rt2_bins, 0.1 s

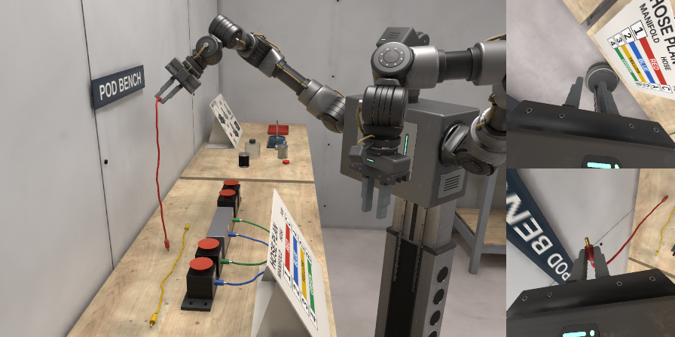R 648 -450 503, 72 -22 -66, -54 43 -72, 13. L 507 296 375, 0 0 -100, -2 -100 0, 28. Base. Camera 1144 817 733, -52 -79 -33, -83 55 0

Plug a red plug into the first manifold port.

0 127 128 138 124 124 131 254 128 128 128 128 128 128 189 128 128 128
